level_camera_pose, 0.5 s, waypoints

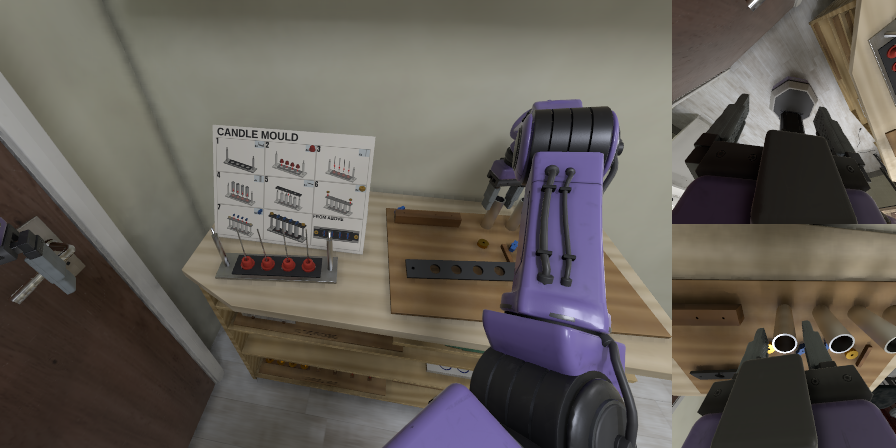R 438 480 591, 0 100 0, 100 0 10, 50. L -412 320 195, 0 100 0, 83 0 56, 94. Base. Head -34 43. Camera 1426, 0 69 73, 100 0 0
R609620398500600500600500510050 L397580299500600500583500556094 B500500500 E500500

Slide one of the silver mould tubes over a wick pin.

R609620398500600500600500510000
